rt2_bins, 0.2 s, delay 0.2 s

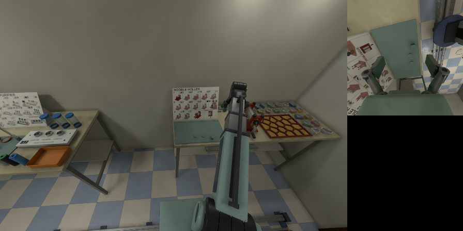R 599 -242 216, 1 -1 -100, -98 17 -1, 95. Base. Camera 37 165 791, 72 -5 -69, -6 -100 0

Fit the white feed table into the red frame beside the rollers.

1 128 128 128 128 128 128 2 128 128 128
